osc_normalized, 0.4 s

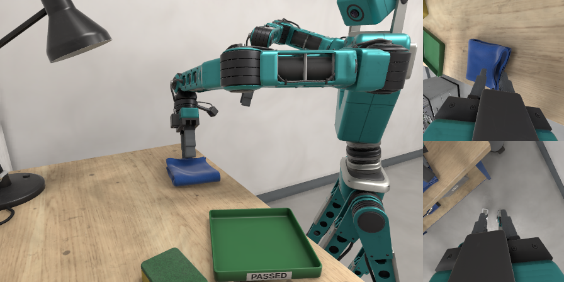R 392 -20 153, 19 9 -98, 31 -95 -2, 34. L 496 244 48, -22 46 -86, 53 -69 -50, 32. Camera 201 941 354, 29 -90 -33, -95 -31 0

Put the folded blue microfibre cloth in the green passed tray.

[0.000, 0.003, -0.002, 0.000, 0.000, 0.000, 0.28, -0.017, 0.066, 0.147, -0.169, -0.181, -0.033, 0.32]
